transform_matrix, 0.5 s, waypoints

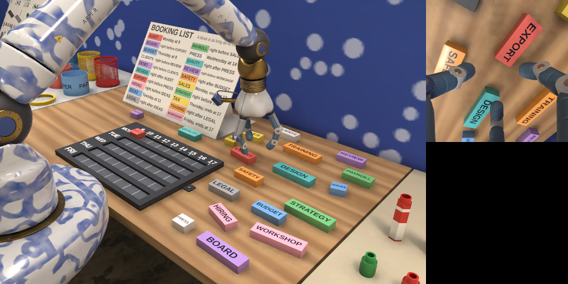R 619 -69 69, 12 0 -99, 99 -4 12, 58, tips 0 -37 146, 32 19 147, -32 18 147. Base. Camera -114 -608 514, 66 61 -44, 68 -73 1
matrix: 0.038 0.992 0.120 0.619 0.999 -0.038 0.002 -0.069 0.007 0.120 -0.993 0.069; gripper: 0.058; thumb: 0.000 -0.037 0.146; index: 0.032 0.019 0.147; middle: -0.032 0.018 0.147
base: 0.000 0.000 0.000

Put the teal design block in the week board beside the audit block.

matrix: 0.046 0.991 0.126 0.649 0.999 -0.046 -0.005 -0.174 0.000 0.126 -0.992 0.059
